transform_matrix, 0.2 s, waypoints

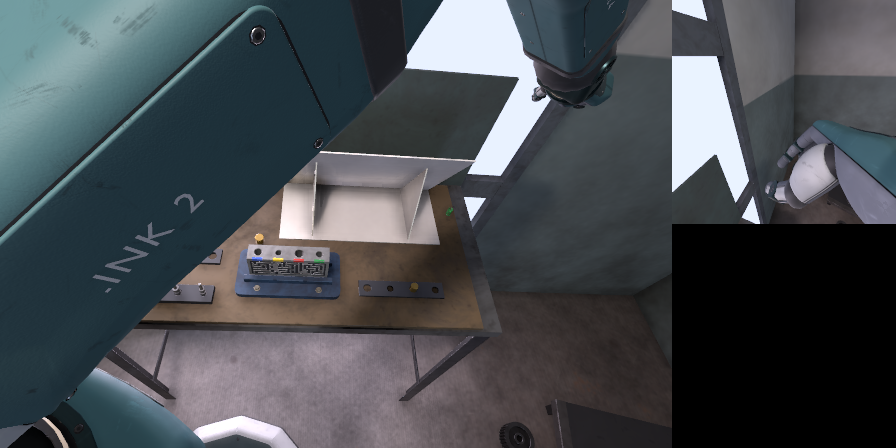R 736 -420 1307, 65 16 -74, 24 -97 0, 13, tips 15 27 124, 15 66 125, 7 43 74. Base. Camera 123 -174 1638, 59 8 -80, 25 -96 9
matrix: 0.722 0.238 0.650 0.736 0.174 -0.971 0.162 -0.420 0.670 -0.004 -0.743 1.307; gripper: 0.013; thumb: 0.015 0.027 0.124; index: 0.015 0.066 0.125; middle: 0.007 0.043 0.074
base: 0.000 0.000 0.000

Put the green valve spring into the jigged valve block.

matrix: 0.717 0.242 0.653 0.736 0.177 -0.970 0.165 -0.420 0.674 -0.003 -0.739 1.264; index: 0.016 0.067 0.125; middle: 0.007 0.044 0.074
